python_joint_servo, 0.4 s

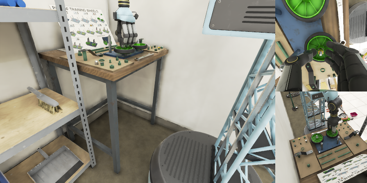R joints 38 39 35 121 -43 32 -132, 600 -91 885, 0 0 -100, -94 34 0, 27, tips 0 -27 176, 30 24 178, 0 24 178, -30 24 178. Torso joints 530. Base. Camera 146 586 1012, 40 -78 -49, -88 -48 3
arm.servo_j([0.670, 0.684, 0.610, 2.119, -0.752, 0.558, -2.297])
arm.gripper.move(0.027)
arm.move_thumb(0.000, -0.027, 0.176)
arm.move_index(0.030, 0.024, 0.178)
arm.move_middle(0.000, 0.024, 0.178)
arm.move_ring(-0.030, 0.024, 0.178)
torso.move(0.530)
base.move(0.000, 0.000, 0.000)

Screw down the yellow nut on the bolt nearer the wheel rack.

arm.servo_j([0.670, 0.684, 0.610, 2.119, -0.751, 0.558, -2.296])
arm.gripper.move(0.013)
arm.move_thumb(0.000, -0.019, 0.176)
arm.move_index(0.030, 0.017, 0.178)
arm.move_middle(0.000, 0.016, 0.178)
arm.move_ring(-0.030, 0.016, 0.178)
